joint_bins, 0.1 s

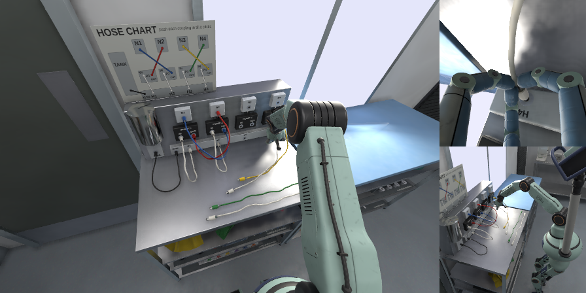R joints 20 51 74 -31 24 -38, 654 -304 46, 36 -38 -85, 70 71 -2, 3, tips 0 -6 133, 11 8 134, -8 3 131. Torso joints 291. Base. Head -15 45. Camera 50 189 696, 68 -18 -71, -26 -97 0

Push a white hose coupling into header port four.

128 129 125 130 129 126 0 128 128 128 128 128 128 128 128 128 128 128 128 128 128 128
